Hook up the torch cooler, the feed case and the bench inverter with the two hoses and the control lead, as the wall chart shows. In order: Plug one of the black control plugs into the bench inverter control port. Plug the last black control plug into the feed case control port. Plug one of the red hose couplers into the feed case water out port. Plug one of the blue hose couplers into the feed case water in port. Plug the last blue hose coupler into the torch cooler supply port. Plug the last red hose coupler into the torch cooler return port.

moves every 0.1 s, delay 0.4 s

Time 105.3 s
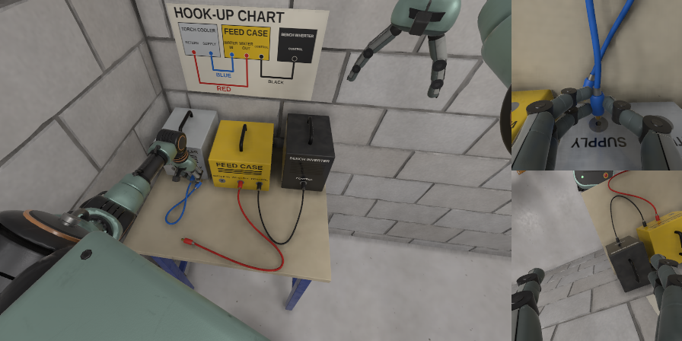C549 R568557357500600500412500547126t500425646i512574647m488574647e562519280 L438680393504599515403500523011t500515645i512487646m488488646e421610306

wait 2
L500498499
hold
L501498500
L501497503501500500500
L501497505502500500500
L501498505
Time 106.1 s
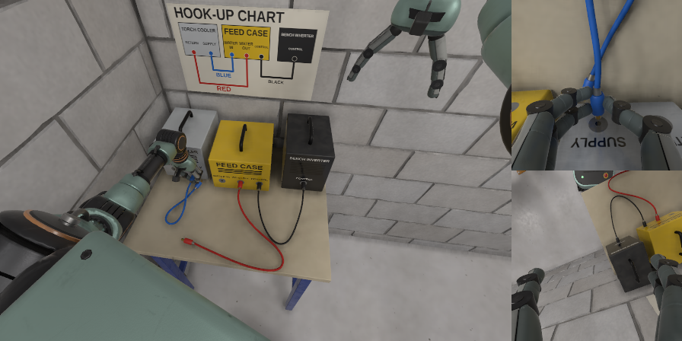C549 R568557357500600499412500547126t500425646i512574647m488574647e562519280 L438680393504599515403500523011t500515645i512487646m488488646e420610306

L502498504
L502498505
L502498507
L502498510t500479490i500518491m500517493
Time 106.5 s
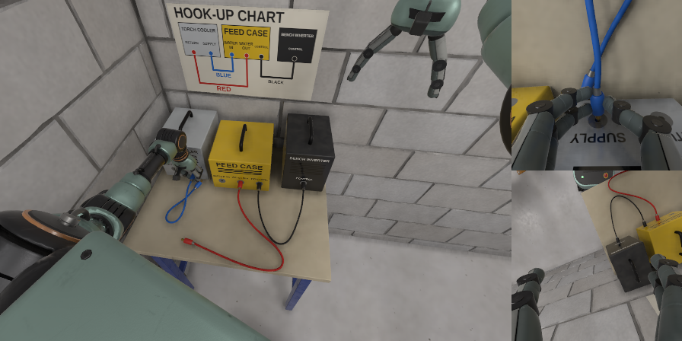C549 R568557357500600499412500547126t500425646i512574647m488574647e562519280 L438680395504599516403500523011t500515645i512487646m488488646e421610307

L502498512t500476488i500520490m500519492
L503497514t500474486i500522489m500521490
L503498513
L502498511i500521490m500523489
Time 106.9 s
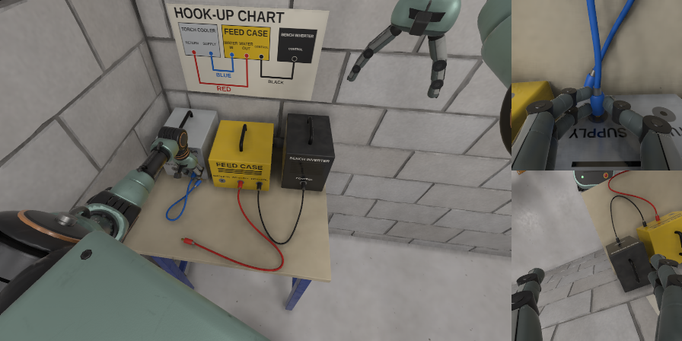C549 R568557357500600500412500547126t500425646i512574647m488574647e562519280 L438680397504599516403500523011t500515645i512487646m488488646e424610310

L501497508t500474486
L501497503
L500497499
L500497496
